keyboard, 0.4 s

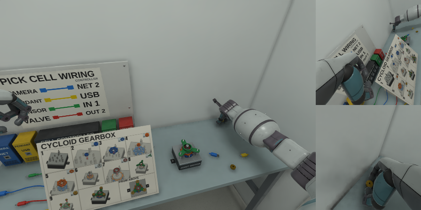R 444 691 833, -17 94 30, 87 0 49, 12, tips 24 35 133, 26 79 135, 8 54 93. L -449 325 357, 0 100 0, -41 0 -91, 8, tips 24 -38 133, 26 -79 136, 9 -54 93. Base. Camera 1553, 0 56 83, 100 0 0

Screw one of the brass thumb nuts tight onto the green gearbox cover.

R> x2 thumb 0 2 -1 index 0 -3 -1 middle 1 0 -2
